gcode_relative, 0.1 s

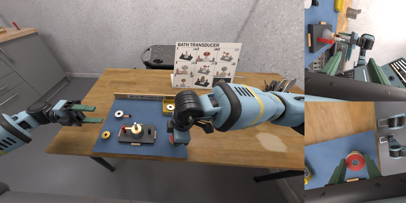R 411 -82 55, 1 1 -100, -100 0 -1, 43. L 439 236 158, 0 -100 0, 0 0 100, 66. Base. Camera 220 5 477, 69 4 -72, 6 -100 0

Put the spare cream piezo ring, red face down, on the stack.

T1 G91 G1 X-0.2 Y3.0 Z9.9 A3.4 B0.2 C0.0 S37.3
T2 G91 G1 X-1.0 Y-5.8 Z4.7
